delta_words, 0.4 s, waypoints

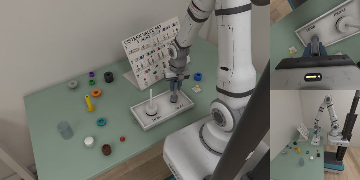R 154 712 719, 0 100 0, -99 0 -11, 27. Base. Camera 1627, -5 70 71, 100 7 0

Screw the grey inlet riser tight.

R up 1 close 27 B500500500
